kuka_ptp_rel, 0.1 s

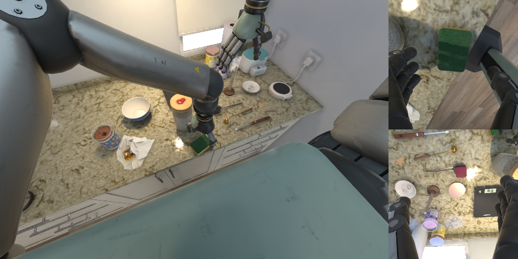R joints -25 139 29 104 -71 40 45, 498 -358 336, 0 0 -100, 0 100 0, 126, tips 0 -75 145, 23 74 147, 0 74 147, -23 74 147. L joints 113 -21 -117 94 -54 19 -135, 370 -166 104, 0 0 -100, -94 -33 0, 103, tips 0 61 145, 23 -59 146, 0 -59 146, -23 -59 146. Torso joints 842. Camera 118 -28 643, 47 -19 -86, -37 -93 0

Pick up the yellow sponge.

R: PTP_REL {A1 -0.12, A2 -0.07, A3 0.01, A4 0.09, A5 0.10, A6 -0.15, A7 0.11}
L: PTP_REL {A1 -1.09, A2 -0.09, A3 -0.08, A4 -0.77, A5 -0.54, A6 -0.27, A7 -1.42}
L: GRIP(103.1)
SET_torso({t1 1.3})
